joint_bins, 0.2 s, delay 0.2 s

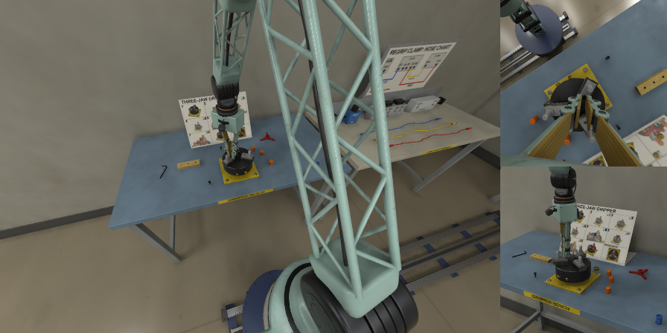R joints -10 33 116 1 31 49, 695 118 146, 1 1 -100, 64 77 1, 11. Torso joints 167. Camera 56 190 745, 65 -17 -74, -26 -97 0

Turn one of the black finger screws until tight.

128 128 129 128 128 190 1 128
